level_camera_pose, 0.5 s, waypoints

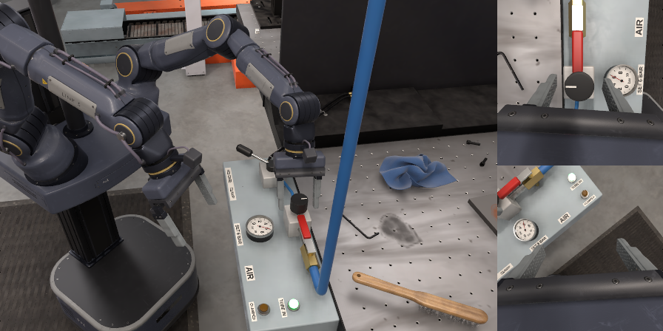R -103 662 598, 39 90 -19, -43 0 -90, 110. L 117 759 734, 3 93 -38, -100 0 -7, 70. Camera 1746, 0 66 75, 100 0 0
R474666399539590481457500410110 L529690434503593462400500493070

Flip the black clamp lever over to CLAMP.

L528683438503593463400499492030
